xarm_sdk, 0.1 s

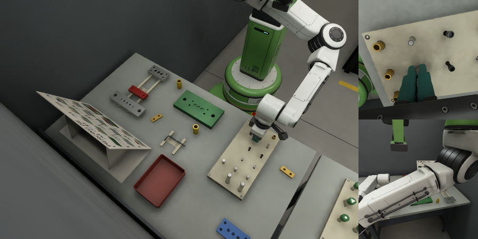R 608 307 52, 0 0 -100, 100 1 0, 7. Base. Camera 1155 396 993, -38 -37 -85, -62 79 -6
arm.set_servo_cartesian([608.3, 306.9, 52.3, 179.9, -0.2, 90.5])
arm.set_gripper_position(59)
base.move(0.0, 0.0, 0.0)

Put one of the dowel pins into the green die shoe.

arm.set_servo_cartesian([608.4, 307.0, 61.9, 179.8, -0.3, 90.5])
arm.set_gripper_position(0)
base.move(0.3, 0.2, 0.0)
